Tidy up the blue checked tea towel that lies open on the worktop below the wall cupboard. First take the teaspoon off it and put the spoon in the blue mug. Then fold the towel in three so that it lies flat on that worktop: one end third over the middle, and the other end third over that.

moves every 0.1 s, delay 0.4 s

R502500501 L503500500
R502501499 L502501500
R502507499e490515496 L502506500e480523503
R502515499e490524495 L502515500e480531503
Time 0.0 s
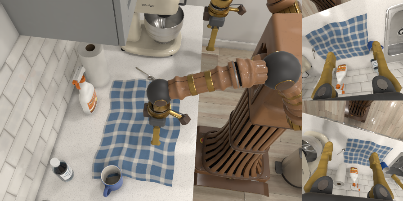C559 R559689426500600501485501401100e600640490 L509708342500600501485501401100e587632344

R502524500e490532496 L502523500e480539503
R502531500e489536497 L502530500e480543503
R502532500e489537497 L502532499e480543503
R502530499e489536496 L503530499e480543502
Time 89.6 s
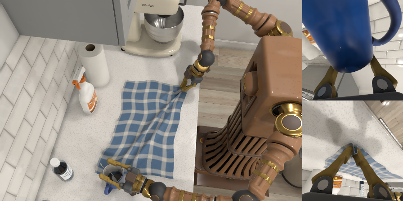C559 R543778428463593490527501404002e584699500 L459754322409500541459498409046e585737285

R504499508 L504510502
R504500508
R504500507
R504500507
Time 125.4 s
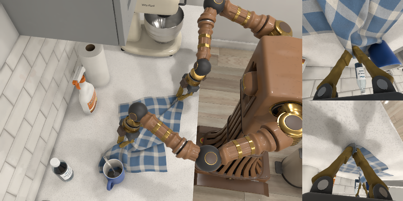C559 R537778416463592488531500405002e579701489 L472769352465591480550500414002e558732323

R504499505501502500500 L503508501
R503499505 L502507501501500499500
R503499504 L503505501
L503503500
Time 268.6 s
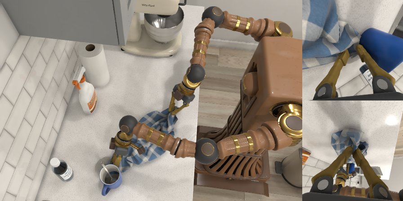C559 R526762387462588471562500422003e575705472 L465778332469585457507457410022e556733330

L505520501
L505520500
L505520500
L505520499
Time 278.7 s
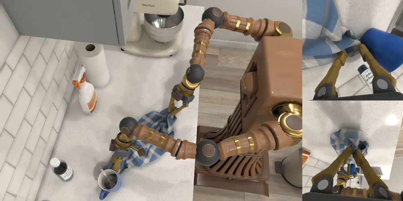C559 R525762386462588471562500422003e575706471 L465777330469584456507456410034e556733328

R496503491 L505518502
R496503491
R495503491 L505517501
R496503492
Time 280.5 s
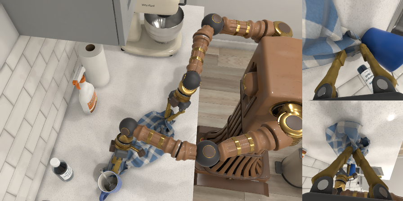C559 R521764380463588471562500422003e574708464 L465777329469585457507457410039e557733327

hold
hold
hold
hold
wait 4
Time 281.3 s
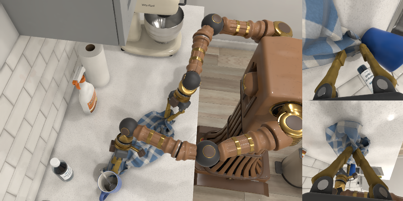C559 R521764380463588471562500422003e574708464 L465777329469585457506457410039e557733327

hold
hold
hold
hold
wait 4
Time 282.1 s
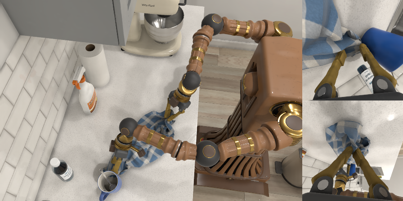C559 R521764380462588471562500422003e574708464 L465777329469585457506457410039e557733327

hold
hold
hold
hold
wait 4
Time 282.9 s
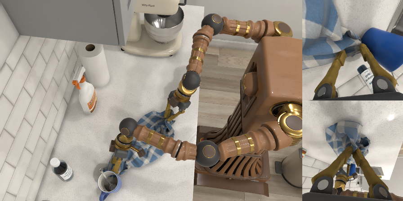C559 R521764380462588471562500422003e574708464 L465777329469585457506457410039e557733327

hold
hold
hold
hold
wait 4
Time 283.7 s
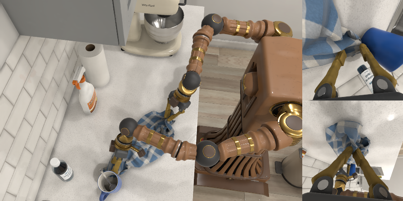C559 R521764380462588471562500422003e574708464 L465777329469585457506457410039e557733327

hold
hold
hold
hold
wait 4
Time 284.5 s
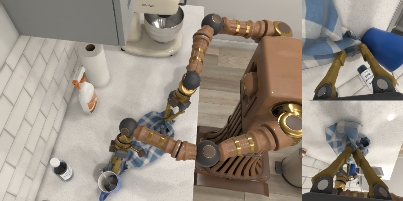C559 R521764380462588471562500422003e574708464 L465777329469585457506457410039e557733327

hold
hold
hold
hold
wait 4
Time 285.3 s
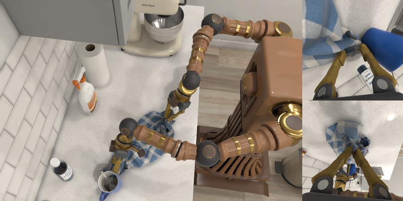C559 R521764380462588471562500422003e574708464 L465777329469585457506457410039e557733327

hold
hold
hold
hold
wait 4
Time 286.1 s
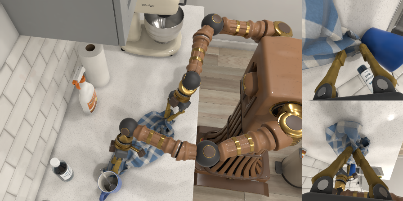C559 R521764380462588471562500422003e574708464 L465777329469585457506457410039e557733327

hold
L505517503500502498512
L505517502500502498516
hold
L505517501501503498515
hold
L505518500
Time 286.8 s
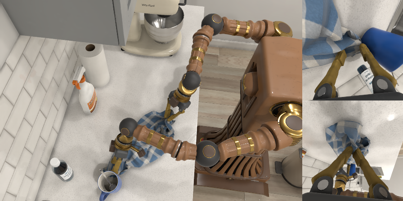C559 R521764380462588471562500422003e574708464 L465777329469585457507457410039e557733327

hold
L505518500
L505518500500502498500
hold
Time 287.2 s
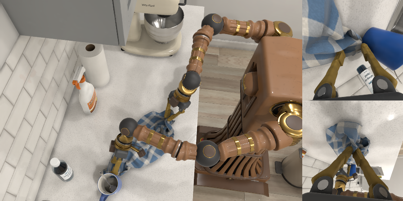C559 R521764380462588471562500422003e574708464 L465776329469585457507457410047e557732327

L505518500
hold
hold
L505518501
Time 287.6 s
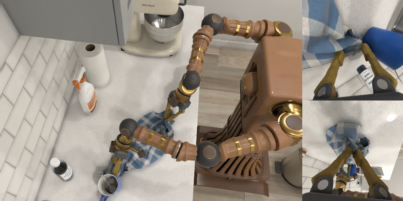C559 R521764380462588471562500422003e574708464 L465776329468585458506457410048e557732327

hold
hold
hold
hold
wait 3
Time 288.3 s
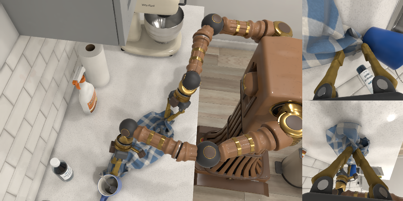C559 R521764380462588471562500422003e574708464 L465776328469585457506457410048e557732326

hold
hold
hold
hold
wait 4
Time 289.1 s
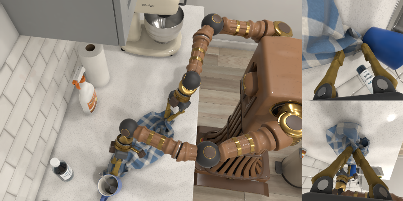C559 R521764380462588471562500422003e574708464 L465776328469585457506457410048e557732326

hold
hold
hold
hold
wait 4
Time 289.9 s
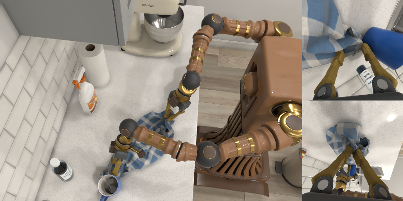C559 R521764380462588471562500422003e574708464 L465776328469585457506457410048e557732326

hold
hold
hold
hold
hold
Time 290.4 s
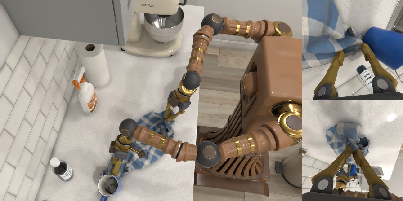C559 R521764380462588471562500422003e574708464 L465776328469585457506457410048e557732326

hold
hold
hold
hold
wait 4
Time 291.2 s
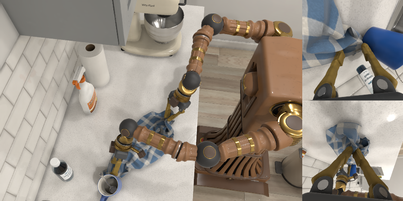C559 R521764380462588471562500422003e574708464 L465776328469585457506457410048e557732326

hold
hold
hold
hold
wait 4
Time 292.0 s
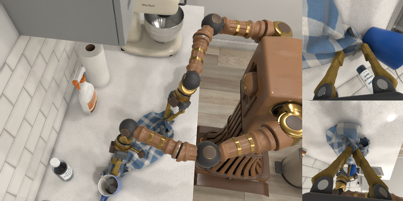C559 R521764380462588471562500422003e574708464 L465776328469585457506457410048e557732326

hold
hold
hold
hold
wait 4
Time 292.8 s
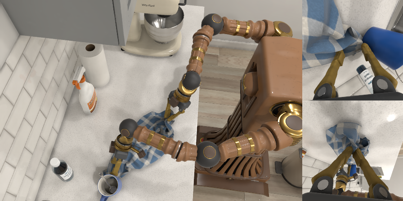C559 R521764380462588471562500422003e574708464 L465776328469585457506457410048e557732326

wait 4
L505517502500502498503
L505517503500502498490
L505516506
L505514507499502499494
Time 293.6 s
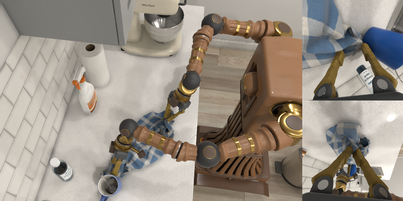C559 R521764380462588471562500422003e574708464 L465776328469585457506457410048e557732326

L504514509499502499500
L504512509499502499494
L504511510
L505507509499502499493
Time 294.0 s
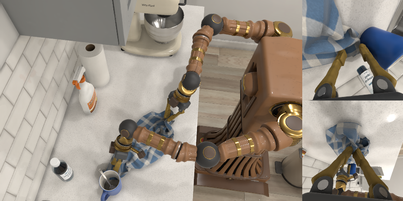C559 R521764380463588471562500422003e574708464 L465777329469586458506458409031e557732327

L504505511
L505500510500501500497
L505497511
L505491510
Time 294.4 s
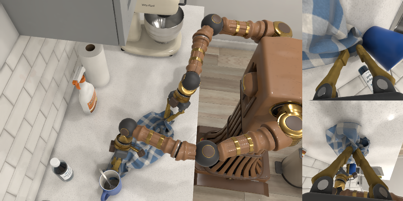C559 R521764380463588471562500422003e574708464 L465778330469586458505458410016e557733328

L505485510
L506480509
L506478510500502500500
L506479511500502500503
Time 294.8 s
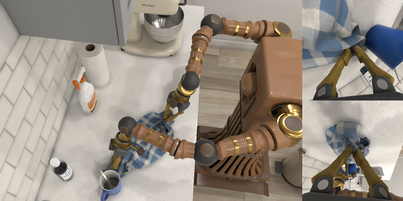C559 R521765380463588471562500422003e574708464 L465778332470586458505457410009e556732329

L507484510500503500503
L509490507500504499500e495501522
L510495504499506498496
L512497501499508497500
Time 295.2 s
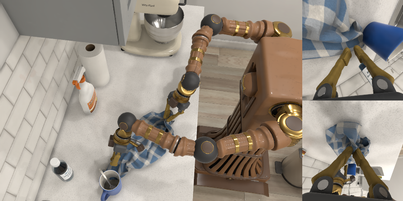C559 R521764380463588471562500422003e574708464 L464773334470586458505457410009e556730331

L513497501499510496500
L514496501499511495500
L515496501499512495500
L514497502499512494500
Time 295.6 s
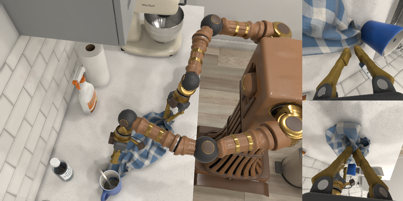C559 R521765380463588471562500422003e574708464 L465770335470586458501456410006e556728330

L514497500499512494500
L513498499499512494500
L513498497499512494500
Re497510496 L513499497498512495500e498505506
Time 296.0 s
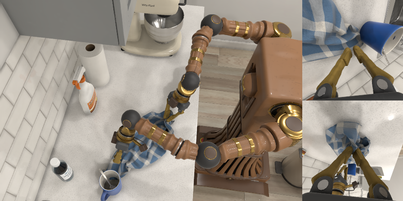C559 R521764380463588471562500422003e574708464 L469768335470587460488455411005e557729325

L513499496498512495500
L513500496498512495500
L512500495497512495500
L512500495497512495500
